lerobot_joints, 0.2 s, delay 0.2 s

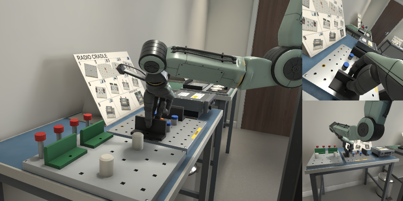R joints 28 4 93 -39 -103 107, 379 -315 888, 8 -12 -99, -77 -64 1, 10, tips 20 41 149, 31 69 150, 8 70 150, -13 52 67. Torso joints 789. Base. Camera 737 384 1157, -44 -87 -24, -90 44 5
{"j1.pos": 28.2, "j2.pos": 4.5, "j3.pos": 93.3, "j4.pos": -38.7, "j5.pos": -103.4, "j6.pos": 107.4, "grip.pos": 8, "thumb_x.pos": 19.8, "thumb_y.pos": 40.6, "thumb_z.pos": 148.8, "index_x.pos": 30.6, "index_y.pos": 69.4, "index_z.pos": 149.9, "middle_x.pos": 8.4, "middle_y.pos": 69.5, "middle_z.pos": 149.9, "ring_x.pos": -13.4, "ring_y.pos": 52.2, "ring_z.pos": 67.1, "t1.pos": 789.5, "forward.pos": 0.0, "left.pos": 0.0, "turn_left.pos": 0.0}

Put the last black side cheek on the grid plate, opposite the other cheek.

{"j1.pos": 28.2, "j2.pos": 4.5, "j3.pos": 94.1, "j4.pos": -38.8, "j5.pos": -104.0, "j6.pos": 106.9, "grip.pos": 17, "thumb_x.pos": 19.8, "thumb_y.pos": 34.9, "thumb_z.pos": 148.3, "index_x.pos": 30.6, "index_y.pos": 76.0, "index_z.pos": 149.9, "middle_x.pos": 8.4, "middle_y.pos": 76.1, "middle_z.pos": 149.9, "ring_x.pos": -13.4, "ring_y.pos": 51.2, "ring_z.pos": 69.6, "t1.pos": 789.5, "forward.pos": 0.0, "left.pos": 0.0, "turn_left.pos": 0.0}
